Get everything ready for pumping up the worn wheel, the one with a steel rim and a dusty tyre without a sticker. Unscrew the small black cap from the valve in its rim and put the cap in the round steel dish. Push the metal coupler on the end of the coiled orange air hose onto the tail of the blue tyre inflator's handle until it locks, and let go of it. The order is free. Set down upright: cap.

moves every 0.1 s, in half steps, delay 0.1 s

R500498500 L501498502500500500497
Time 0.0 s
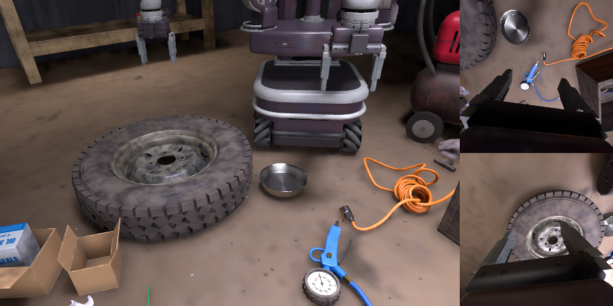C532 R438573513500600500599500485094e481462524 L564566416500600500599500484094e591472468

L503514500500498500500
R501498502 L506538498503496500494
L510566497506494500500
L513586497506492500494
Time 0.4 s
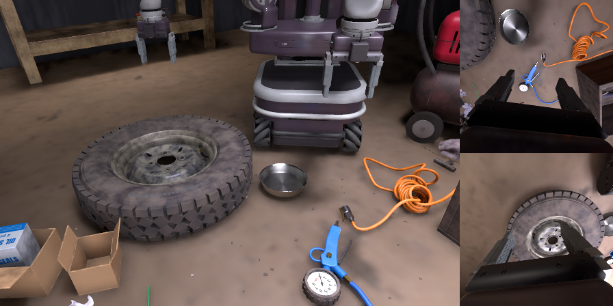C532 R438573513500600501599500485094e481462524 L565572415500600502599500486085e590474466

L516598497506490500500
L517600496506490500494
L516604497506490500500
L515602495503490500495
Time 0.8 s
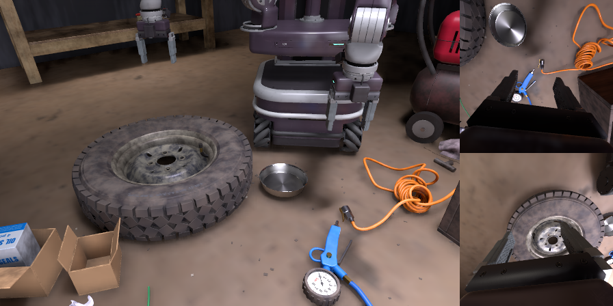C532 R438573513500600501599500485094e481462524 L568593415500600508600500493073e589487458

L516604494503490500500
L516604494506488500494
L515604495506488500500
L515602495504490502495
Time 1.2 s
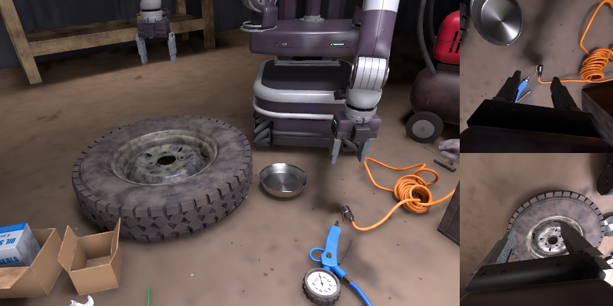C532 R438573513500600500599500485094e481462524 L571616414500599513600500501062e589505450

L515598495504490502500
L515594495503490500497
L512578495503492500500
L510558497501494502500
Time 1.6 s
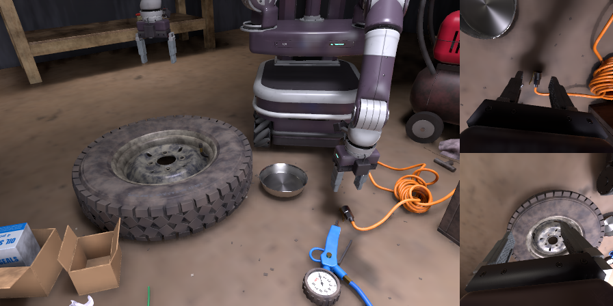C532 R438573513500600501599500485094e481462524 L574637413499599517600500509054e591526446

L506534498
L502514499
hold
L500498500500500500500
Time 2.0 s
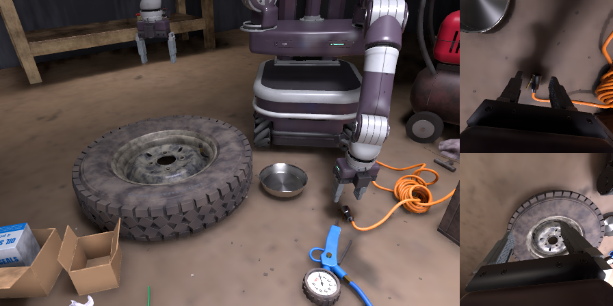C532 R438573513500600501599500485094e481462524 L575644413498598517599500511054e592535446

hold
hold
L500506500
L502520499
L503530500500498500500
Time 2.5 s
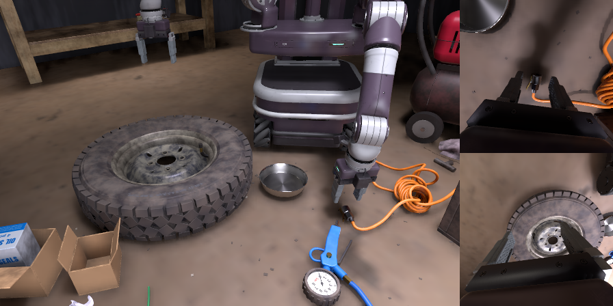C532 R438573513500600501599500485094e481462524 L575645413498598518599500511054e592536446

L503532503
L501532502
L501532502
L501524502
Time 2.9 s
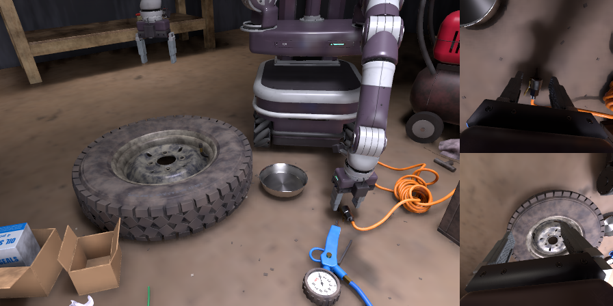C532 R438573513500600501599500485094e481462524 L576652413498598518599500511054e592544447

hold
hold
L500498500498498501496
hold
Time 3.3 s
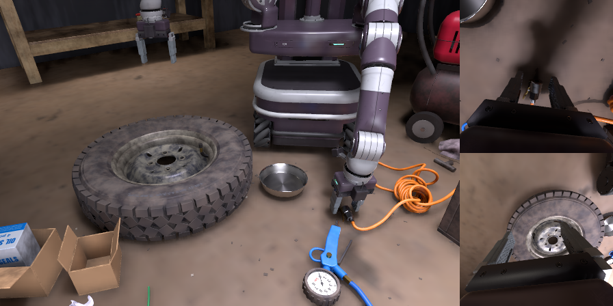C532 R438573513500600501599500485094e481462524 L576654413498598518599500512054e593548448

L500498500500500500496
L500498500500500500496
L500498500500500500496
L500498500500500500496
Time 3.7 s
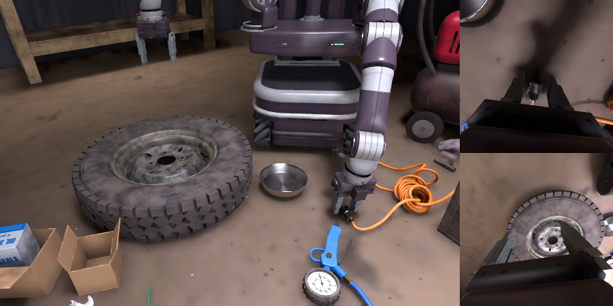C532 R438573513500600501599500485094e481462524 L576654413498598517599500512044e593548448

L500498500500500500496
L500498500500500500496
L500498500500500500496
L500498500500500500496
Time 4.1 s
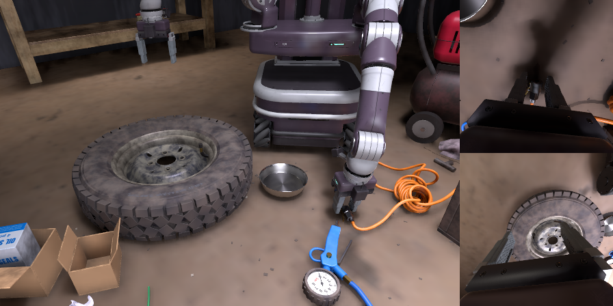C532 R438573513500600501599500485094e481462524 L576654413498598518599500512036e593548448

L500498500500500500496
L500500500500500500496
L500500500498500501496
L500498500498500501496
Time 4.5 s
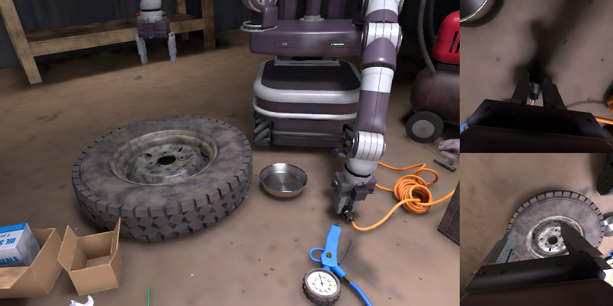C532 R438573513500600501599500485094e481462524 L576654413498598518599500512028e593548448

L500498500500500500496
L500498500
L500498500500500500496
hold
hold
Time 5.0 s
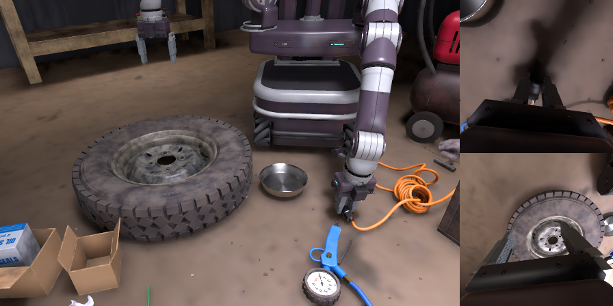C532 R438573513500600501599500485094e481462524 L576654413498598517599500512027e593548448

hold
hold
L500496500
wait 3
L500488503500482506500
L498480507498464510500
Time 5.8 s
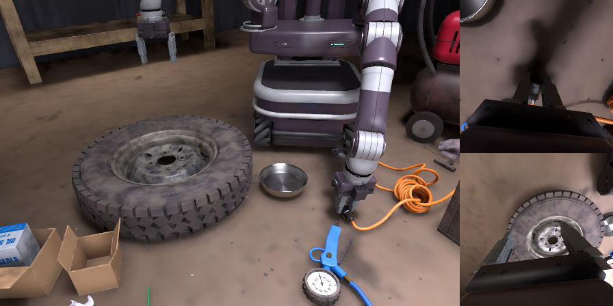C532 R438573513500600501599500485094e481462524 L576654413498598517599500512027e593548448

L498482510496454511500
L499490511496450511500
L500496513495446512500
L499498514493446511500
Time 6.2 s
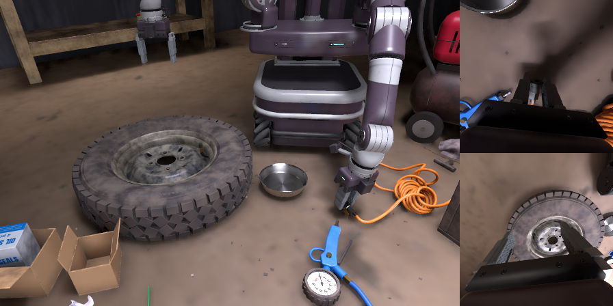C532 R438573513500600501599500485094e481462524 L575651415486598512590508543027e595538446

L498500513493446511500
L498502510491448511500
L499506508489452509500
L501510507492460509500
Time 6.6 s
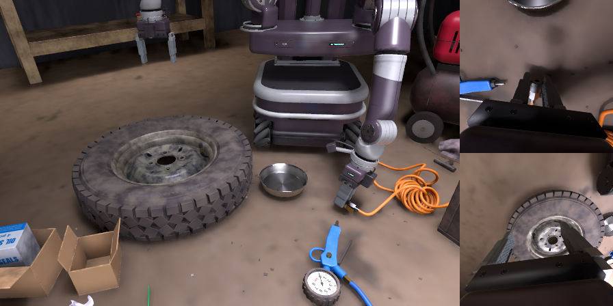C532 R438573513500600501599500485094e481462524 L575652417476597499565517574027e597533448

L501506504504478517500
L501498502513498528506
L500494500519508534500
L497496500520510536500
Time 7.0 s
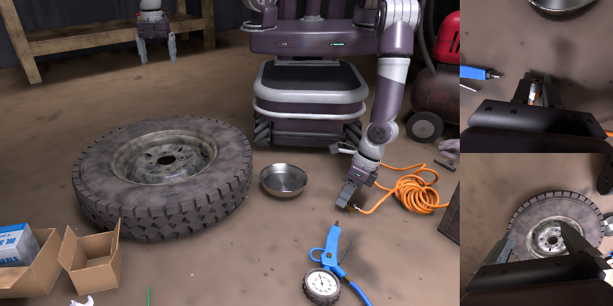C532 R438573513500600501599500485094e481462524 L575653418465593496549522584027e602536450

L498496501520510536500
L500494500517506533500
L500492497513488518500
L498492494507468502500
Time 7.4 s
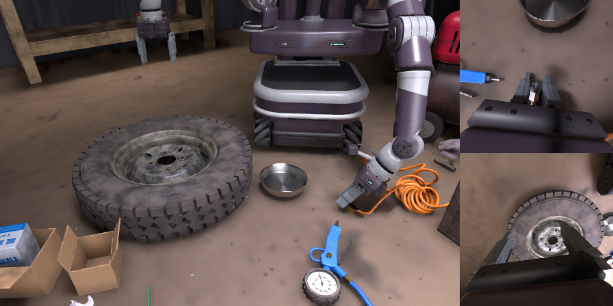C532 R438573513500600500599500485094e481462524 L575652418443582511548522585027e611546448

L494492490505458493500
L492494488506454492500
L493496485506452492500
L491496484508448493500
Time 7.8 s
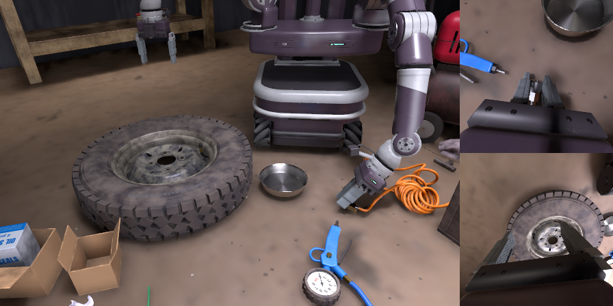C532 R438573513500600501599500485094e481462524 L574651416443582499523517596027e610542448

L492496481506446495500
L492496481506446495500
L493498480509446495500
L492498481510444497500
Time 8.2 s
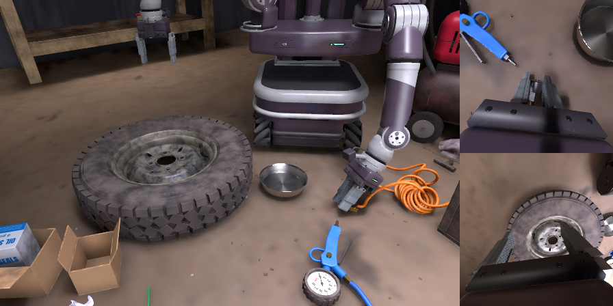C532 R438573513500600501599500485094e481462524 L572651412451585482484512598027e606538451

L492498481509444498500
L493498480509446498500
L493500482509448498500
L493500482507448499500
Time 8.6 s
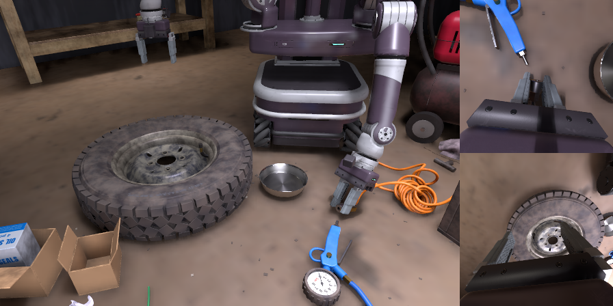C532 R438573513500600501599500485094e481462524 L570651408463588471446505584027e600537453

L494502484508450501500
L495502485510454502500
L495504488508456503500
L497504490507462502500
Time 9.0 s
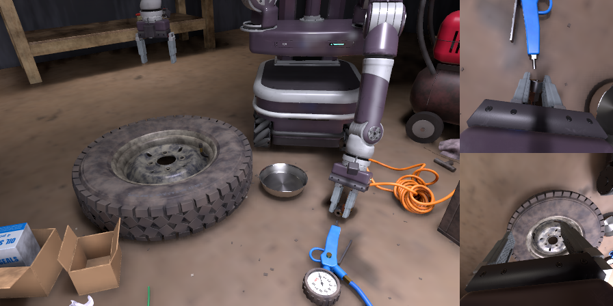C532 R438573513500600501599500485094e481462524 L569652405474590466419499559027e595537454

L499502496504476502500
hold
hold
hold
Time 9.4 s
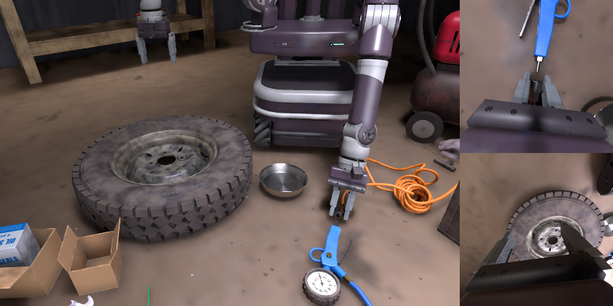C532 R438573513500600501599500485094e481462524 L569653404480591465410496543027e593539455

L500498500500500500490
hold
Le501504504
Le502508509
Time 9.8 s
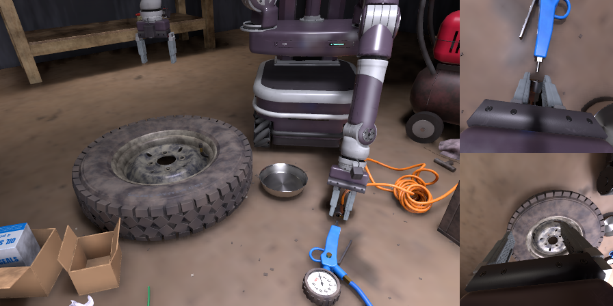C532 R438573513500600501599500485094e481462524 L569653404480591465410496543027e593539455

L500498500
Le502508509
hold
Re500502500 Le503508510
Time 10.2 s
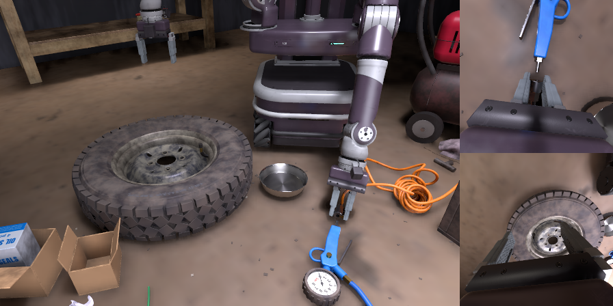C532 R438573513500600501599500485094e481462524 L569653404480591465410496543027e593540456

hold
Le503506510
hold
L499500498503498500500e499504498
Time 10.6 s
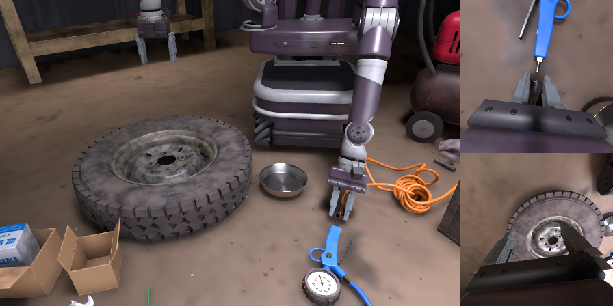C532 R438573513500600501599500485094e481462524 L569653404479591465410496543027e594541458

L499502496506498500500e495500485
Re506502500 L499502493507498499500e492494472
L499500493507498499500
L498500494507500499500
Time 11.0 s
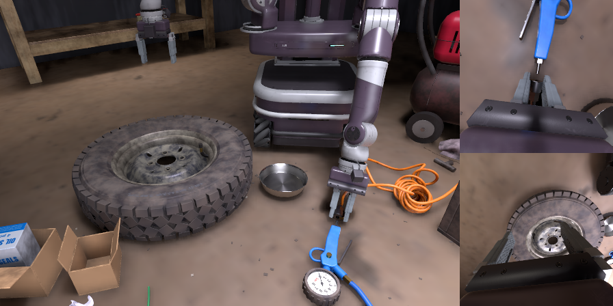C532 R438573513500600501599500485094e482463524 L569653403480592467409495542027e593541456

L498500494507500499500
L499500493507498499500
L499502493507498499500
hold
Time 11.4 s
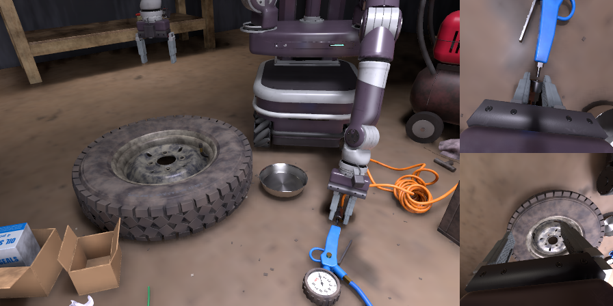C532 R438573513500600501599500485094e482463524 L568654401481594473409494542027e592540450

hold
hold
L497496497
L496496495
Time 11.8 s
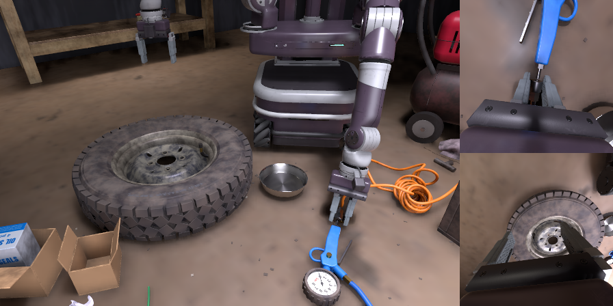C532 R438573513500600501599500485094e482463524 L568654401481595474409493541027e591539448

L497498497
L499498496
L500496497
L499496496
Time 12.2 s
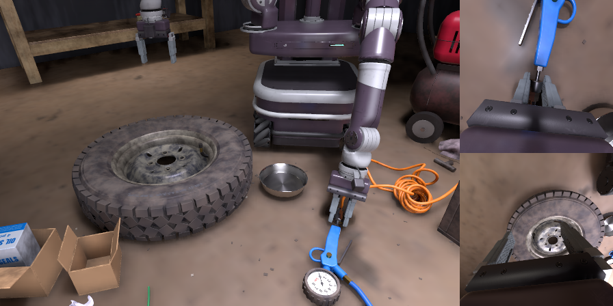C532 R438573513500600501599500485094e482463524 L567654400481595474409493541027e591540448

hold
L497500497
hold
L498500494
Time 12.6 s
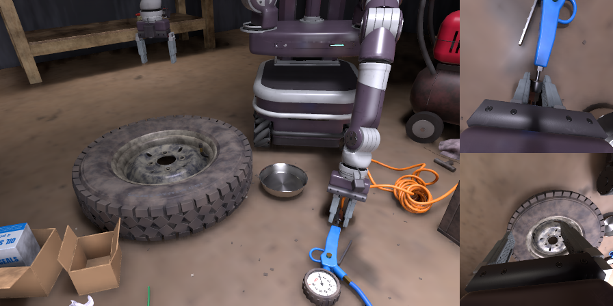C532 R438573513500600501599500485094e482463524 L567654400481595475409493541027e591540447

L498498491
L497496490
L496496493
hold
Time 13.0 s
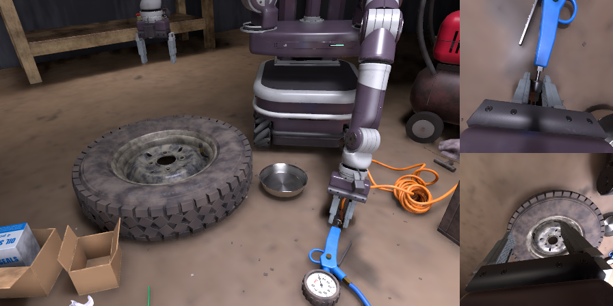C532 R438573513500600501599500485094e482463524 L567654399481595475409493541027e591540447

L499498498
hold
hold
hold
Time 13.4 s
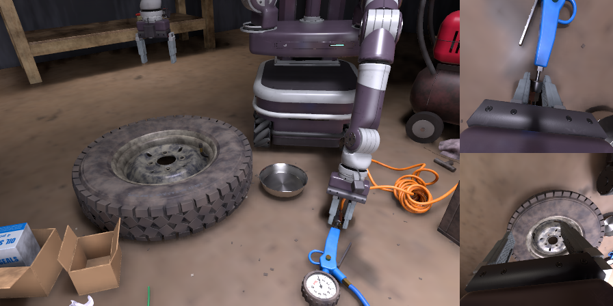C532 R438573513500600501599500485094e482463524 L567654398481595474409493541027e591540447

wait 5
L503498503
hold
L503498503
hold
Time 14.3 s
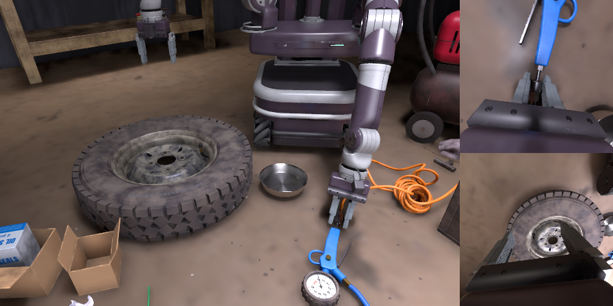C532 R438573513500600501599500485094e482463524 L567654398481595474409493541027e591540447

hold
hold
L500498500
L499498498
L497500497
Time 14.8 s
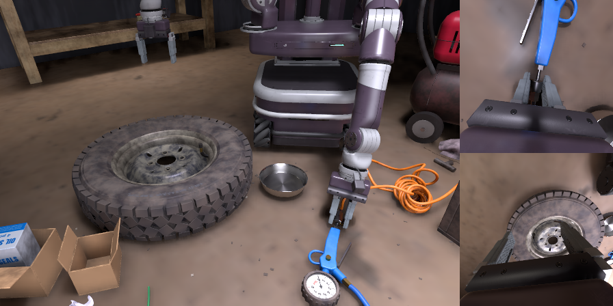C532 R438573513500600501599500485094e482463524 L567654398481595474409493541027e591540447

hold
L499498498
L499498498
hold
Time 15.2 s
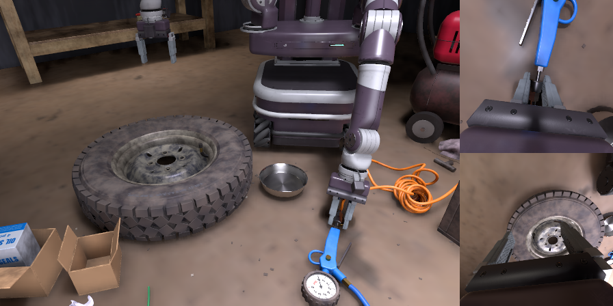C532 R438573513500600501599500485094e482463524 L567655398481595474409493541027e591541447

hold
L500498497
L499496496
L498496494
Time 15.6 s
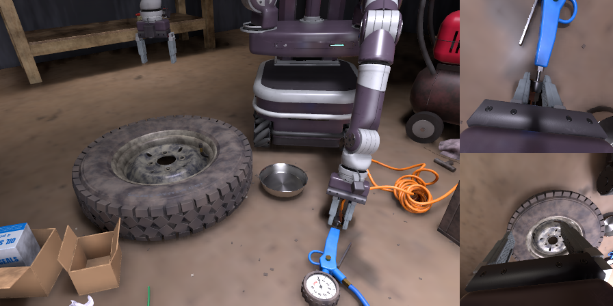C532 R438573513500600501599500485094e482463524 L567655398481595474409493541027e591541447

L496498495
L497498497
hold
hold
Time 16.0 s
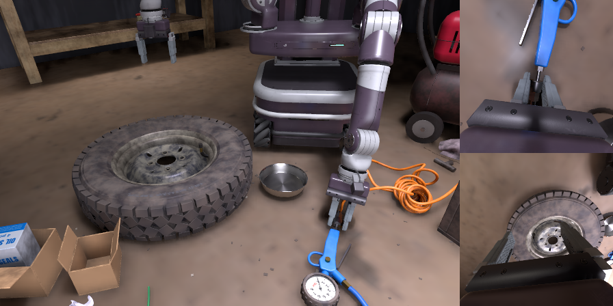C532 R438573513500600501599500485094e482463524 L566654397481595474409493541027e590541447

hold
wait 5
L501496502
hold
L501498504
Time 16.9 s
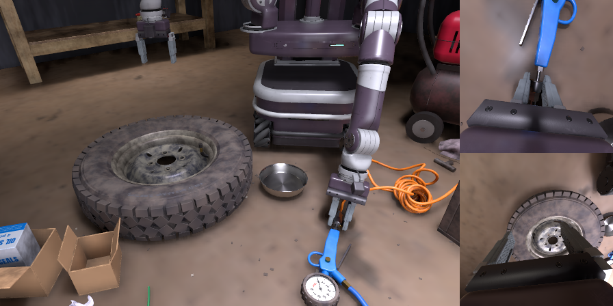C532 R438573513500600501599500485094e482463524 L566654397481595474409493541027e590541447

hold
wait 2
L500496500
L500496497
hold
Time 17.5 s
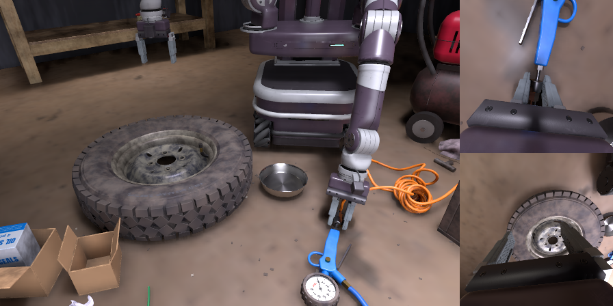C532 R438573513500600501599500485094e482463524 L566654397481595474409493541027e590541447

L499498498
L499498498
L499500498
L500500497
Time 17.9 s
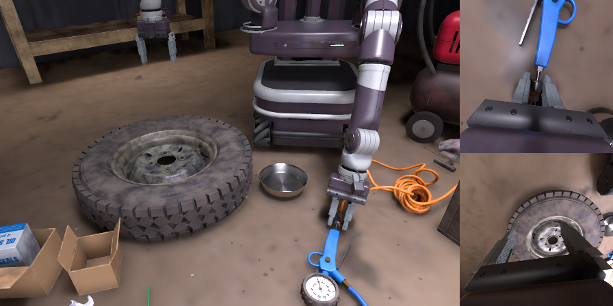C532 R438573513500600501599500485094e482463524 L566654397481595474409493541027e590541447

hold
hold
L499498498
hold
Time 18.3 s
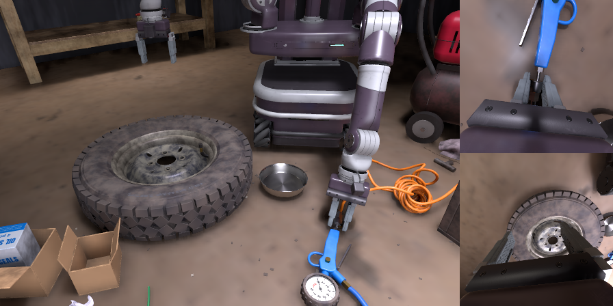C532 R438573513500600501599500485094e482463524 L566654396481595474409493541027e591541447

L499498498
L499498498
L499498498
L499498498
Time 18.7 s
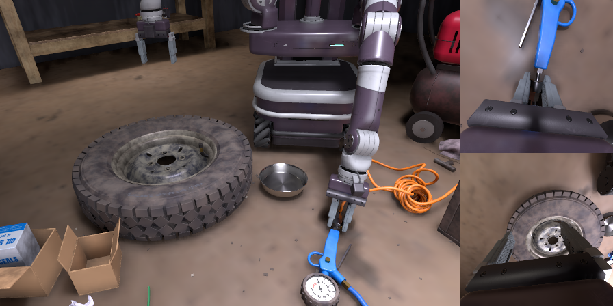C532 R438573513500600501599500485094e482463524 L566654396481595474409493541027e590542447

hold
hold
hold
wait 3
L499496496
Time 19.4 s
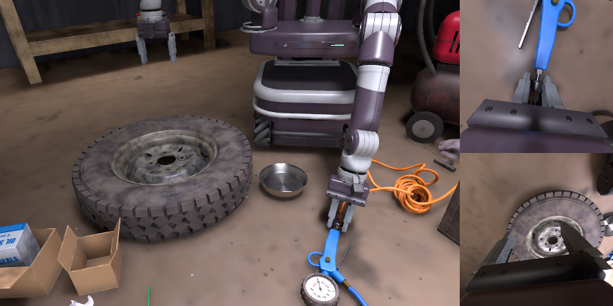C532 R438573513500600501599500485094e482463524 L565654395481595474409493541027e590542447

L497496490
L494498487
L494498487
L495498488
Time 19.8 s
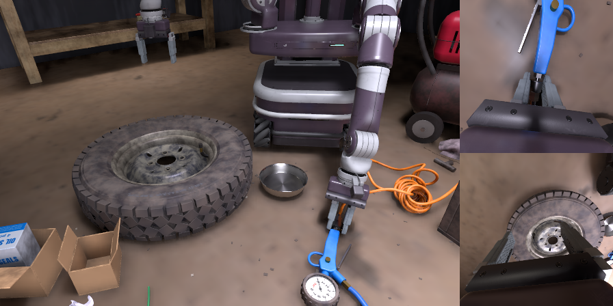C532 R438573513500600501599500485094e482463524 L564654393481595474409493541027e590544447

L495498488
hold
hold
L501498504
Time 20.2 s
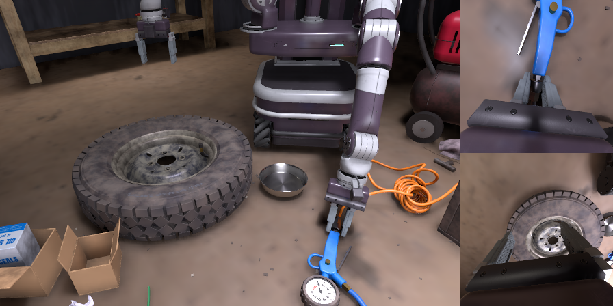C532 R438573513500600501599500485094e482463524 L564654391481595474409493541027e590546447

L505498509
L505498509
hold
L501498502502500499500
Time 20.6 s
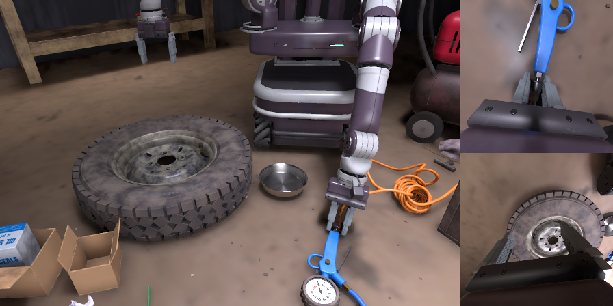C532 R438573513500600501599500485094e482463524 L564654392481595474409493541027e590544447

hold
hold
hold
L497496500499500498500
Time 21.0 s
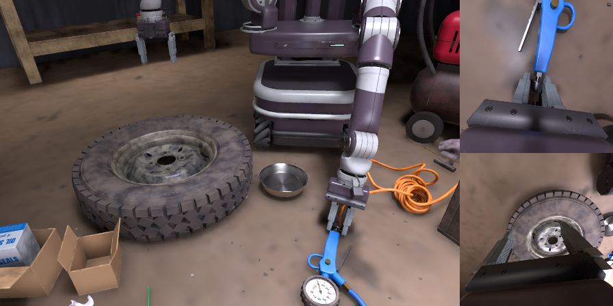C532 R438573513500600501599500485094e482463524 L564654393481595475409493541027e590545447

L496496498497502497500
L499498498496504495500
L500498497496504495500
L498498494
